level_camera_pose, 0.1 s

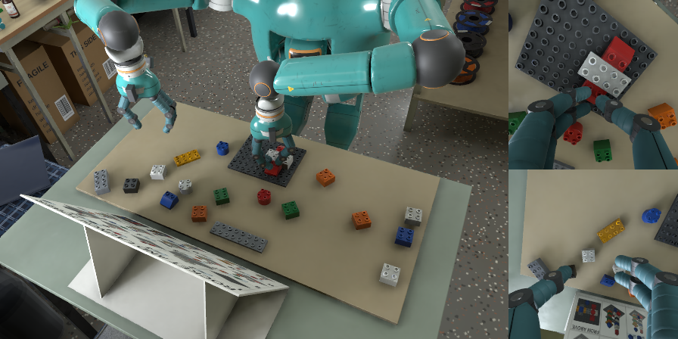R -286 626 713, 0 100 0, 99 0 -12, 54, tips 0 -36 146, 12 35 146, -12 35 146. L -14 729 673, 0 100 0, 100 0 6, 5, tips 0 11 146, 12 -11 147, -12 -10 147. Base. Camera 784, -6 75 66, 100 8 0
R428656428500600500599500488054t500500500i500500500m500500500 L496682418500600500600500506005t500500500i500500500m500500500 B500500500

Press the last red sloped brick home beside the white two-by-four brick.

L496680418t500500499i500501500
